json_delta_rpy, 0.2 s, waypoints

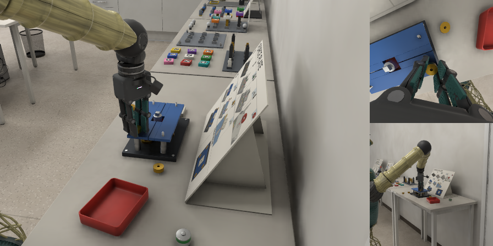R 699 -2 910, 0 0 -100, -73 -68 0, 23. Base. Camera 822 -769 1358, 1 87 -50, 100 0 1

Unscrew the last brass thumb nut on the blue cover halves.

{"arm": {"position": {"x": -0.6, "y": 0.4, "z": -0.2}, "rotation": {"roll": 0.0, "pitch": 0.0, "yaw": 27.5}, "grip": 0.15}, "base": {"forward": -0.2, "left": 0.0, "turn_left": 0.0}}
